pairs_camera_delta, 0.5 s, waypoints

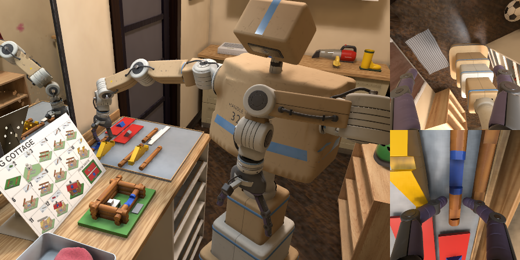R -461 53 1585, -18 84 51, -93 -31 19, 26, tips 0 -21 146, 0 21 146. L 121 215 804, -3 88 48, -72 -35 60, 126, tips 0 75 146, 0 -74 147. Base. Camera 841, 3 -88 -48

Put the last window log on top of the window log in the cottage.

R: position x=+0 y=+1 z=+1 rotation rx=+0.1 ry=-0.4 rz=-0.1 grip=-22 thumb thumb_x=+0 thumb_y=+7 thumb_z=+0 index index_x=+0 index_y=-6 index_z=+0 | L: position x=+0 y=+0 z=+0 rotation rx=+0.0 ry=+0.0 rz=+0.0 | base forward=+0 left=+0 turn_left=+0.0
